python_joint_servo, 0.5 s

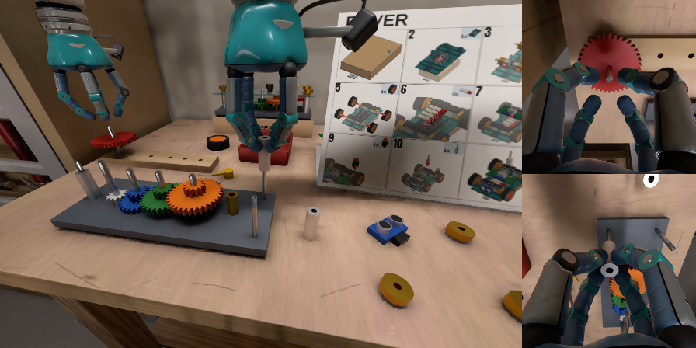R joints 85 29 -66 102 89 -97 -31, 387 -33 110, -3 -1 -100, -51 86 0, 10, tips 0 -11 123, 12 0 123, 0 13 123, -12 0 123. L joints 79 48 -63 69 -95 95 -23, 577 272 106, 0 0 -100, 51 -86 0, 27, tips 0 20 123, 21 0 123, 0 -20 123, -21 0 123. Torso joints 399. Base. Head -5 31. Camera 167 -8 194, 85 -8 -52, -9 -100 0
right.servo_j([1.477, 0.499, -1.155, 1.780, 1.554, -1.691, -0.543])
right.gripper.move(0.010)
right.move_thumb(0.000, -0.011, 0.123)
right.move_index(0.012, 0.000, 0.123)
right.move_middle(0.000, 0.013, 0.123)
right.move_ring(-0.012, 0.000, 0.123)
left.servo_j([1.377, 0.829, -1.092, 1.205, -1.651, 1.650, -0.397])
left.gripper.move(0.027)
left.move_thumb(0.000, 0.020, 0.123)
left.move_index(0.021, 0.000, 0.123)
left.move_middle(0.000, -0.020, 0.123)
left.move_ring(-0.021, 0.000, 0.123)
torso.move(0.399)
base.move(0.000, 0.000, 0.000)
head.move(-0.089, 0.542)

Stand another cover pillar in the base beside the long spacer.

right.servo_j([1.447, 0.491, -1.180, 1.785, 1.518, -1.668, -0.542])
right.gripper.move(0.000)
right.move_thumb(0.000, -0.002, 0.119)
right.move_index(0.000, -0.003, 0.117)
right.move_middle(-0.002, 0.002, 0.117)
right.move_ring(0.000, -0.003, 0.117)
head.move(-0.086, 0.542)
